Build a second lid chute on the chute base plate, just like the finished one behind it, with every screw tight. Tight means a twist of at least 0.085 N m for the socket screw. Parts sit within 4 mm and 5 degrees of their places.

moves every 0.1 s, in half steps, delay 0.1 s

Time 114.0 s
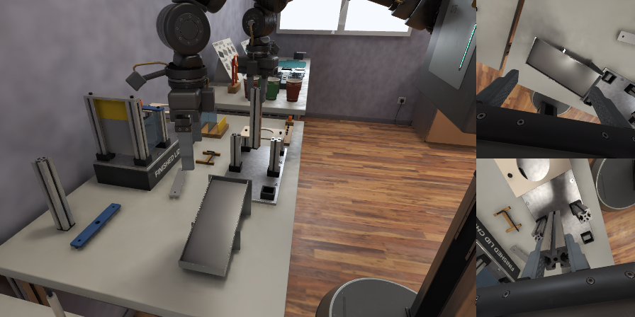C528 R514565460500600501591500458030e563477496 L478563373500600500499500600110e521476333

R518526393498484499500e480516431
R522528391498484499500e482520427
R525526393500484500500
R526524403500486500500
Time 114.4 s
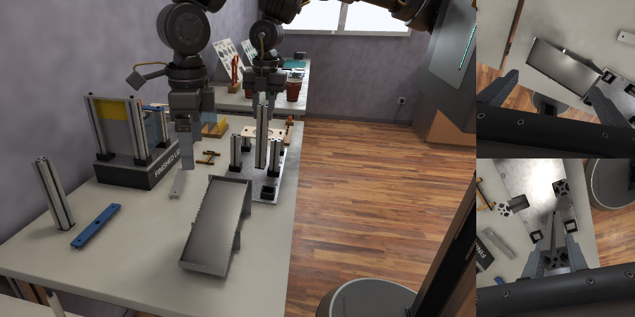C528 R518571438500600500595500469030e558480482 L478563373500600500499500600110e521476333

R524520418500488500500
R517520447
R509520475499496502500
R502512494
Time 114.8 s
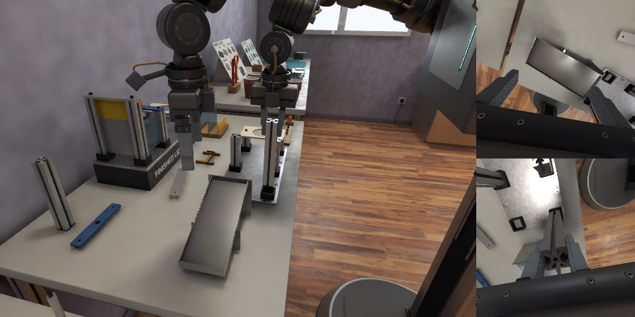C528 R522576423500600500597500476030e557484470 L478563372500600500499500600110e521476333

hold
hold
hold
hold
